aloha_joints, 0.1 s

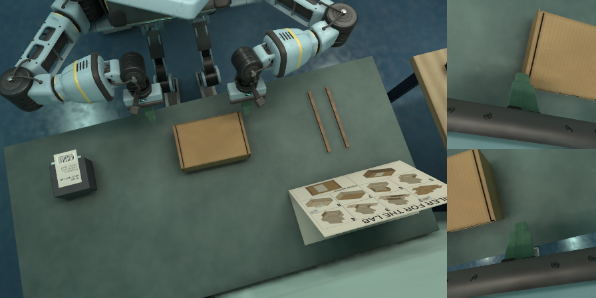R joints 130 39 -85 132 79 -95 92, 441 -130 942, 37 0 -93, 0 -100 0, 0. L joints 127 46 -84 126 79 -92 79, 481 177 937, 34 -1 -94, 1 -100 1, 0. Torso joints 339. Base. Camera 808 23 1986, -20 5 -98, 21 98 1
[2.214, 0.811, -1.458, 2.193, 1.384, -1.603, 1.380, 0.00, 2.262, 0.682, -1.480, 2.299, 1.386, -1.651, 1.603, 0.00, 0.339, 0.000, 0.000, 0.000]

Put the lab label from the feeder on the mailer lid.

[2.216, 0.810, -1.457, 2.197, 1.384, -1.605, 1.385, 0.00, 2.263, 0.684, -1.479, 2.304, 1.387, -1.652, 1.606, 0.00, 0.339, -0.020, -0.015, 0.000]
